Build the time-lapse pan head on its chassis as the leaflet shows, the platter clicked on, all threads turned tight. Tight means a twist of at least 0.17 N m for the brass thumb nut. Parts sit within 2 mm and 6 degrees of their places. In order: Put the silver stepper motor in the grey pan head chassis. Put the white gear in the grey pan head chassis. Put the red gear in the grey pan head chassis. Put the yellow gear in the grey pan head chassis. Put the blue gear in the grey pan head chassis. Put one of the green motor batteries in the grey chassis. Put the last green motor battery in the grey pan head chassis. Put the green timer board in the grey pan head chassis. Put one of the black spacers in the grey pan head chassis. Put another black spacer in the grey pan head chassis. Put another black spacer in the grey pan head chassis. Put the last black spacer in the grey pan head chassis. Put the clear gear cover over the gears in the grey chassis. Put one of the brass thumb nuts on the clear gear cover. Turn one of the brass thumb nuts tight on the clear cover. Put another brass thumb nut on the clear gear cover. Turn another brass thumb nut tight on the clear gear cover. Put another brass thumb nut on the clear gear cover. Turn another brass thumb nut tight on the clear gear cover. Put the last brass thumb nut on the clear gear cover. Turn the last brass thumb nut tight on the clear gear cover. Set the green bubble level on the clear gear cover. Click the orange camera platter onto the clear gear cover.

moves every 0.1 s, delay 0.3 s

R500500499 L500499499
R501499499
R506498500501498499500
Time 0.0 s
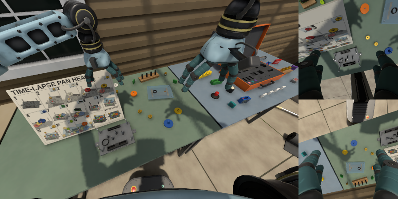C550 R541554311500600500400500492112t519434631i519566631m481566631r481434631e602506264 L453575338500600500600500508112t519566631i519434631m481434631r481566631e402532283 E495550

R515497501502496497500e502497491
R527495502503493494500e503494482
R540492501503490492500e504492474 L500500498
R552489500503487491500e506493466
R562487496502485490500e508495459
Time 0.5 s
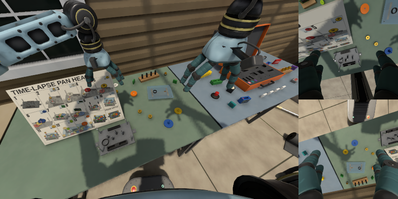C550 R544554311502600502401502489112t519434631i519566631m481566631r481434631e603505261 L453575339500600500600500508112t519566631i519434631m481434631r481566631e402532283 E495550

R571487491501483490500e509498453
R576488483499481491500e510503449
R579490476497479492500e511508447
R577494469495478495500e511514447
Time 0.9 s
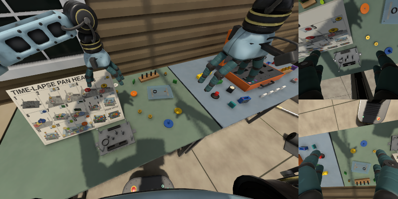C550 R562550311511599506404512474112t519434631i519566631m481566631r481434631e606504248 L453575338500600500600500508112t519566631i519434631m481434631r481566631e402532283 E495550

R572501464494477498500e511520449
R564508461493476501500e510525453
R555514461493475504500e510529458
R545518463494475505500
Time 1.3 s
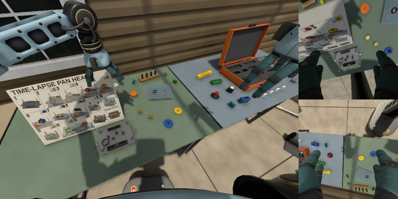C550 R588547304515599506414516452112t519434631i519566631m481566631r481434631e611510230 L453575339500600500600500508112t519566631i519434631m481434631r481566631e402532283 E495550

R535521468495475506500
R525521473495477506500e507528479
R517519479496481506500e506524485
R511515484497486505500e505519490
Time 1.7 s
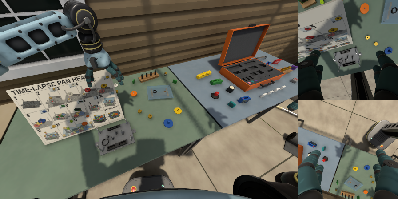C550 R606552292508600503430508429112t519434631i519566631m481566631r481434631e614520217 L453575339500600500600500508112t519566631i519434631m481434631r481566631e401532283 E495550

R506510490499491503500e503513494
hold
hold
hold
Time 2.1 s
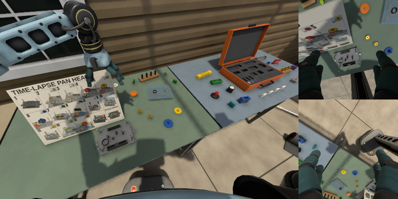C550 R612559285500600500447500415112t519434631i519566631m481566631r481434631e615527212 L453575339500600500600500508112t519566631i519434631m481434631r481566631e401532283 E495550

hold
hold
hold
R498499497
hold
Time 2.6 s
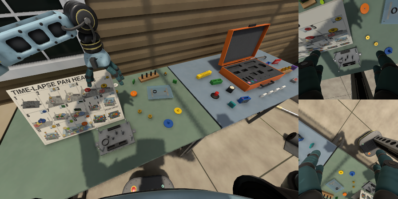C550 R612559285500600500449500414112t519434631i519566631m481566631r481434631e616528212 L453575339500600500600500508112t519566631i519434631m481434631r481566631e402532283 E495550

hold
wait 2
R499498499 L499499499
R499494499e501494502 L499494499e500495500
R499486498e500487501 L499486499e500487500
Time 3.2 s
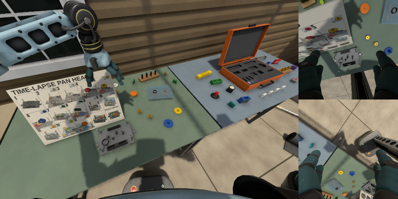C550 R612559284500600500449500414112t519434631i519566631m481566631r481434631e615528211 L453575339500600500600500508112t519566631i519434631m481434631r481566631e402532283 E495550

R499477498e500479502 L499478499e501479500
R499470498e500475503 L499470498e501474500
R499468498e501473503 L499469498e501473500
R499470499e501472503 L499470499e501472501
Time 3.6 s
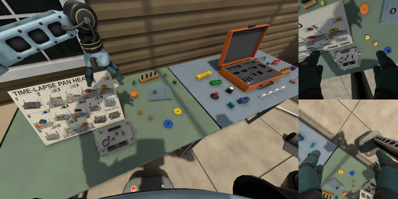C550 R612559284500600500449500414112t519434631i519566631m481566631r481434631e615528211 L453575339500600500600500508112t519566631i519434631m481434631r481566631e402532283 E495550

R499472499e501471502 L499472499e501472501
R499471499e500470501 L499471499e500472500
R499471499e500471501 L499472499e500472500
R499475498e500472500 L499475498e500474500
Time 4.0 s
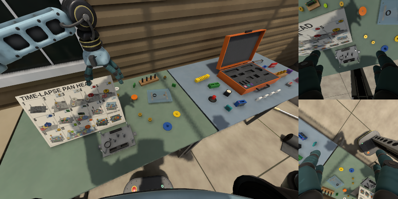C550 R612558284500600500449500414112t519434631i519566631m481566631r481434631e616528212 L453574339500600500600500508112t519566631i519434631m481434631r481566631e402532283 E495550

R499483498e500478500 L499483498e499479500
hold
L499497499
R499498499
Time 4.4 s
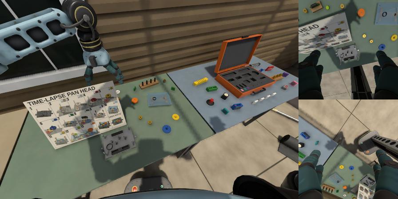C550 R612559284500600500449500414112t519434631i519566631m481566631r481434631e615528211 L453575339500600500600500508112t519566631i519434631m481434631r481566631e402532283 E495550

hold
hold
hold
L494499493500496500500t500488500i500512500m500512500r500488500
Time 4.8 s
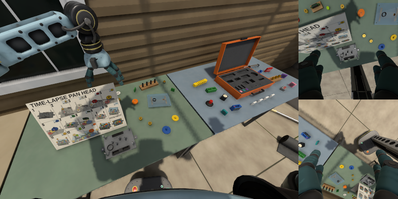C550 R612559284500600500449500414112t519434631i519566631m481566631r481434631e615528211 L453575339500600500600500508112t519566631i519434631m481434631r481566631e401532283 E495550

L488499486500490500500
L477499474500480500500t500489500i500511500m500511500r500489500
L467499462500471500500t500489499i500510499m500510499r500490499
L458500453500463500500t500489500i500511500m500511500r500489500
L453500447500458499500t500489500i500511500m500511500r500489500
